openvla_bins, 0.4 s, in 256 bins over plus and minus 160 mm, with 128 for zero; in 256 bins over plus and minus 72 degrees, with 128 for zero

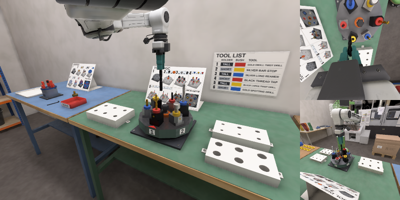R 56 -172 720, 4 93 36, -44 34 -83, 15. Base. Camera 415, -4 -93 -36

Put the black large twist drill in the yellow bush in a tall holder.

108 152 136 128 128 128 1 128 128 128
